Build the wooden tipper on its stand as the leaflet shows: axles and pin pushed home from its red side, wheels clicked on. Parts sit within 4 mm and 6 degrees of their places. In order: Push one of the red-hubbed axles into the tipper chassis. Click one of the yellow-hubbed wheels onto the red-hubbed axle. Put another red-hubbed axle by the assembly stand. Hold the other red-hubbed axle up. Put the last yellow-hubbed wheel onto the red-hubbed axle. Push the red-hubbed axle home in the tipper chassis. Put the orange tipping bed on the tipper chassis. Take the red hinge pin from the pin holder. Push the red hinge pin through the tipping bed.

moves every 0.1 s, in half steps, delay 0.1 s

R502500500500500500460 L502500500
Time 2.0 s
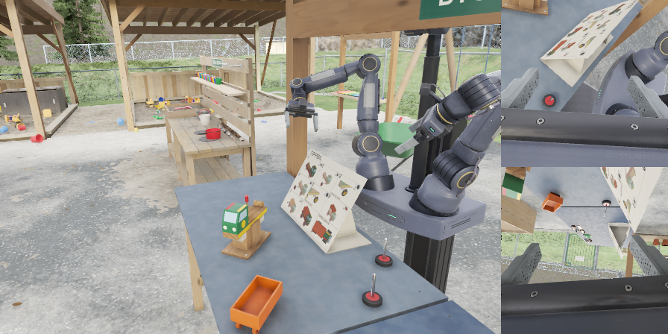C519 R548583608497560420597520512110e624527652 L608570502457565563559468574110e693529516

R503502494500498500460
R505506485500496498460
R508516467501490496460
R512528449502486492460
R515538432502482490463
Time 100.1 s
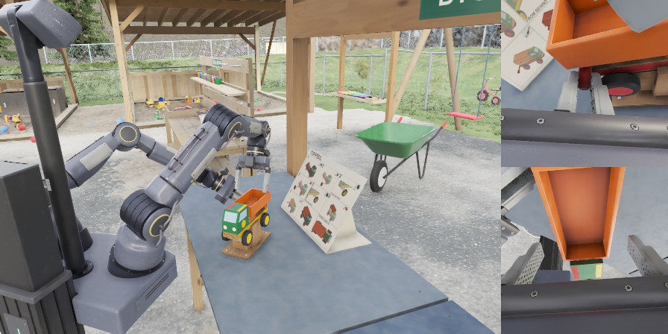C519 R493629556483591463590498456104e475553508 L491651577582556489459544420014e381574562

hold
hold
L498498498500502498520
hold
L498498500500500500500
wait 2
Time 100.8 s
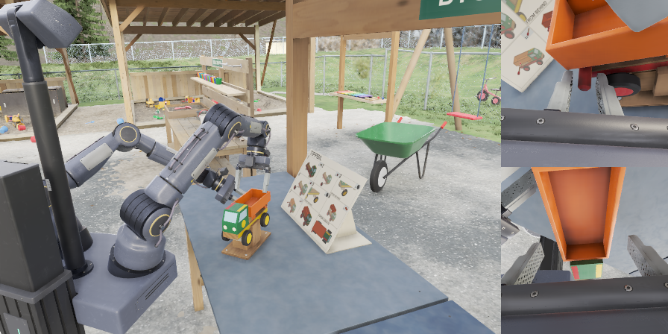C519 R493629556483591463590498456104e475553508 L491651577582556489459545420034e381575562

hold
L494496499
L488492500
L479486502
R498494500 L467480504
R496484499502500498500 L449476509
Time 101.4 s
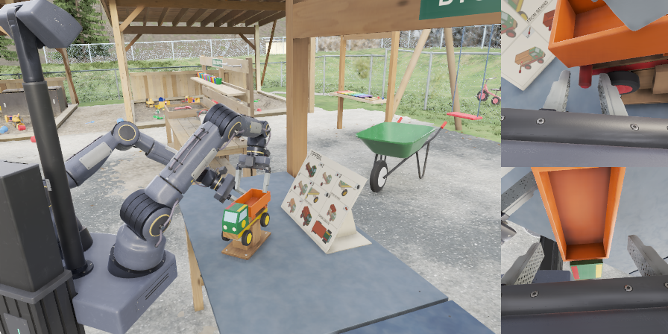C519 R493629556483591463590498456104e475553508 L489649577582556489459545421034e377572564

R496468499505500497500 L433476518
R494452499507500493500 L424478522500500502530
R496440499507502493500 L426486527
R496442497507502493500 L439494523
R496456499507500495500 L456500518
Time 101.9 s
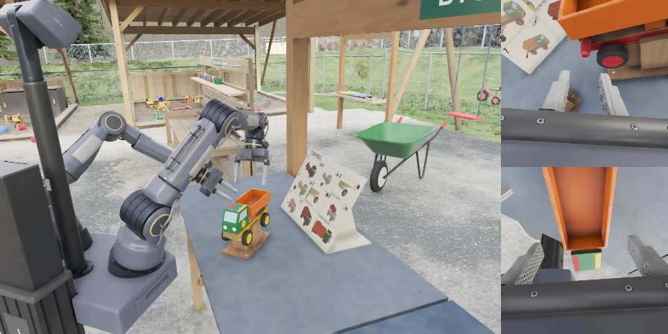C519 R493618556487594467589497455104e472547503 L472644583582556489459544420050e363564569

R496474499 L474498509
L487498504
R498496498
hold
hold
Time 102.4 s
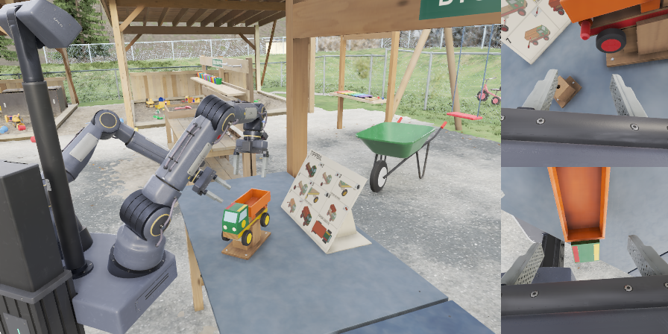C519 R493614556489595470589496455104e471546502 L468645585582556489459544420064e361564570

hold
hold
R498498500500500498500
hold
hold
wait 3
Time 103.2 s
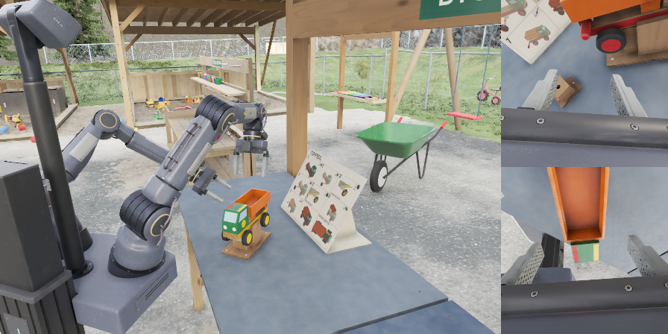C519 R493614556489595470589496455104e471546502 L468645585582556489459544420064e361564570

hold
hold
hold
hold
hold
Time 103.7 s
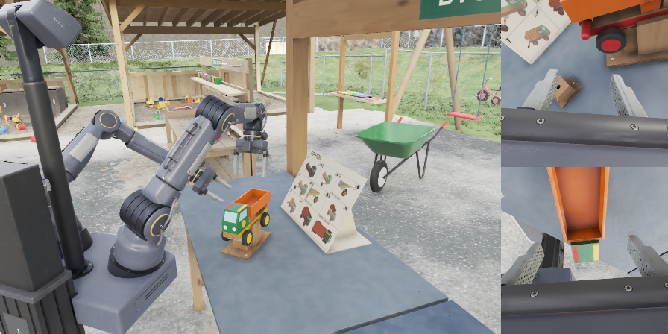C519 R493614556489595470589496455104e471546502 L468645585582556489459544420064e361564570

done
